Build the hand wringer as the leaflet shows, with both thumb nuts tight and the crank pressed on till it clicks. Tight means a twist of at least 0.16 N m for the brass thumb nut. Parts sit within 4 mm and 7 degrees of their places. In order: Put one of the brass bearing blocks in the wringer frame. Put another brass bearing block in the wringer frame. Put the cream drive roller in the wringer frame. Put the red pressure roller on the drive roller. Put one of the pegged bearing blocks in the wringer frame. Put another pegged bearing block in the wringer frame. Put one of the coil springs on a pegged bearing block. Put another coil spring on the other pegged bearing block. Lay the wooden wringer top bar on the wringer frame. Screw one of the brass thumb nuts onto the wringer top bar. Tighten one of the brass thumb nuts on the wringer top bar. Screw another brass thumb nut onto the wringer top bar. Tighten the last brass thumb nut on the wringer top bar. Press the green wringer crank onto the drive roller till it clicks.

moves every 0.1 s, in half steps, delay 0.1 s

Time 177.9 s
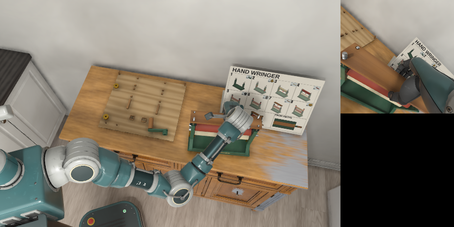C561 R555754385500600501510499599051t515514624i521580625m504580625r488580622l472576609e500733306

Rt500499500i500501500m500501500r500501500l500502500
Rt500499500i500502500m500502500r500502500l500503500
Rt500499500i500502500m500502500r500503500l500503500
R498500499t500494500i500505500m500505500r500506500l500507500
Rt500494500i500506500m500506500r500506500l501508500
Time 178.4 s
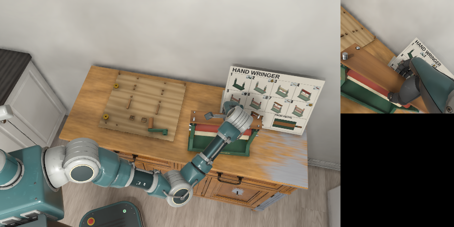C561 R555754385500600501510499599057t515511625i521583626m504583625r488583622l472580609e500733306

Ri500504500m500504500
Ri500501500r500501500l501503500
R497496501
R497488501l500502500
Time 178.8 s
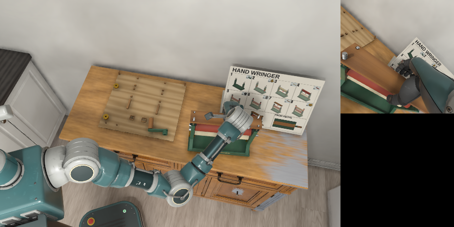C561 R555754385500600501510499599067t515506625i521587626m504588625r488588622l473588609e500733306

R496478499t500501500
R496470499
R496468499
R498478499
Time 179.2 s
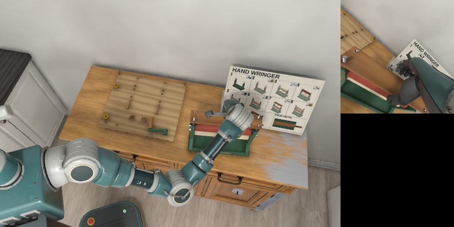C561 R555749385500600501510499599066t515506625i521587626m504588625r488588622l473589609e501731307

hold
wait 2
Rt500498500i500503500m500501500r500499500
Rt500492500i501509500m500506500r500484496l500495501
Rt500486499i502511500m501512500r501460478l504468497
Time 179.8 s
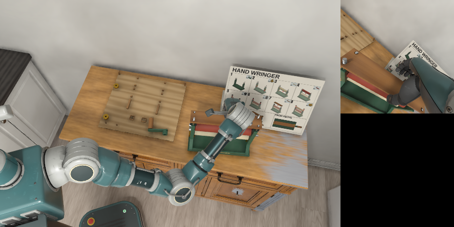C561 R555748385500600501510499599068t515505625i521589626m504588625r488587622l473589609e502731307

Rt500485499i502514499m502516500r502458459l507450475
Rt500489499m502513500r502472455l505460454
Ri501505499r501491471l502484459
Rl499500477
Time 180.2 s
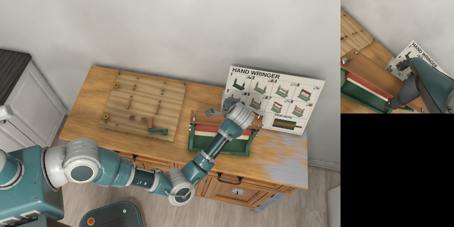C561 R555748385500600501510499599096t515489623i523605625m506605626r490540576l479537574e502731307

Rt500499500l500501494
Rr501500498l501500498
R485496500499502502500t500511502i500495501m500495500r500501496l501501498
R458494500500504506500t500513502i500489501m500489500
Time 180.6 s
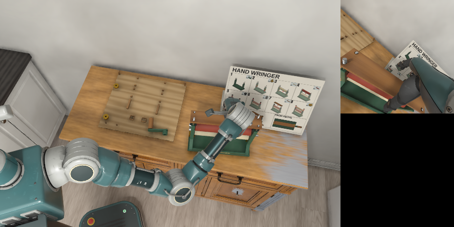C561 R555748385500600501510499599096t515488623i524605625m506606626r490540569l479538562e501731307

R428490503500506508500t500511501i500488501m500489500
R404488506497508510500t500510500i500489500m500489500r500500499l500500499
R391490513496508511500t500509500i500490500m500489500
R387496520496508511500t500510500i500490500m500489500
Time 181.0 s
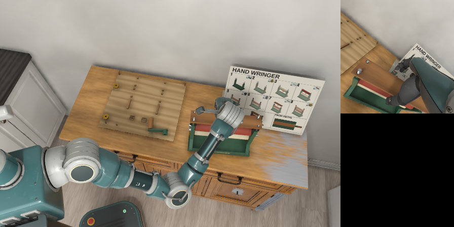C561 R540746385495600499515501599072t515504625i524590626m506592626r490540566l479539560e497736304

R387502526496508511500t500510500i500490500m500488500
R387506532497506510500t500509500i500489500m500488500
R390510537500504508500t500509500i500495500m500495500
R391516542500504508500t500502500i500495500m500494500
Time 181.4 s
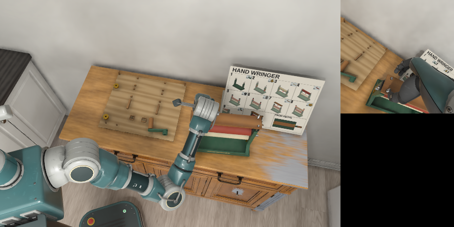C561 R518746391488599498519504598046t515516625i524577626m506577626r490540566l479539559e491741305

R394520545t500503500
R397524548498502506500t500502499i500496499m500497499
R400528553t501510498i500494499m500495498r500500498l500500498
R403530556501500504500t500501500i500501500m501500500r501500500l501500500
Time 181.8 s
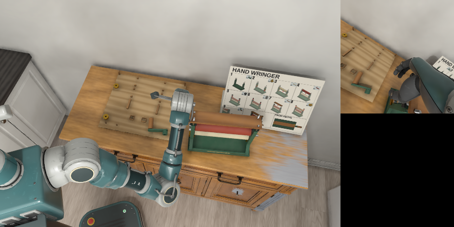C561 R497751400484599497521506598038t515520624i524572625m506573625r490540566l479539559e487745310

R405532558501498503500i500502500r500500501l500500501
R408536560m500502501r500500501
R410538562502496501500
R411538565502496501500
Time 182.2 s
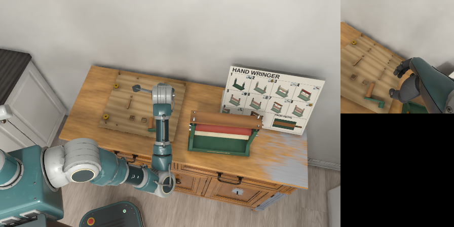C561 R478758413483598497520507598037t515521625i524573625m507573625r490540566l478539560e483749319

R413538565503494499500
R415542566503494497500
R417542566503494497500
R418542569503494497500
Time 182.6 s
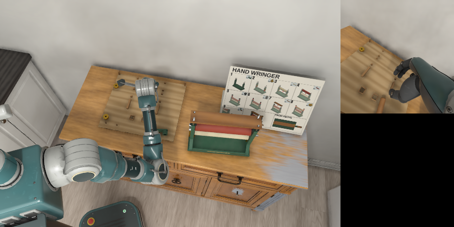C561 R461766427484599497516506599038t515520625i524573625m506573625r490540566l478539560e476751330

R420544569504492495500
R420546569504490495500
R422546570504490493500
R422546570504490493500
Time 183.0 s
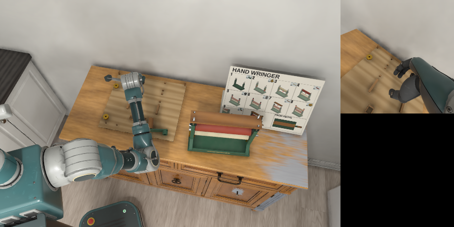C561 R445775441487599497510504599038t515520625i524573625m506573625r490540566l478539560e466752342

R422546570504490493500
R424548571502488492500
R426548569503488490500
R429550566505488489500
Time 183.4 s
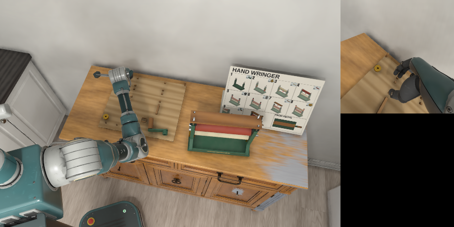C561 R430785456493600498502502600038t515520625i524573625m506573625r490540566l478539560e454750355

R439550555505488491500
R457546539504490493500
R475536521503494497500
R489520507
